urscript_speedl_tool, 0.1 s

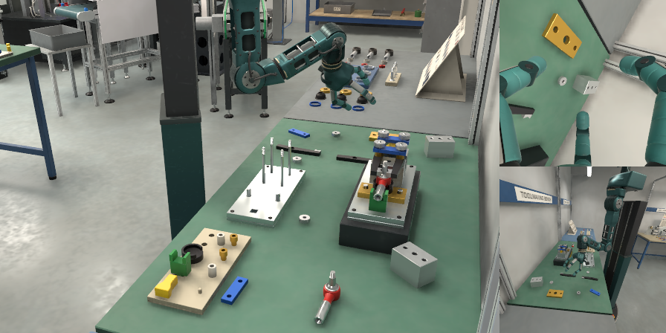R 341 531 1614, 70 67 25, 71 -67 -21, 93, tips 0 -54 153, 48 27 152, -47 27 153. Base. Camera 699, -1 43 90, 100 2 0

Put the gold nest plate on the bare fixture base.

speedl(in_tool([0.005, 0.004, 0.047, 0.08, 0.00, -1.45]), a=5)
rq_move(94)
set_thumb([0.000, 0.000, 0.000])
set_index([0.000, 0.000, 0.000])
set_middle([0.000, 0.000, 0.000])
set_base([0.000, 0.000, 0.00])
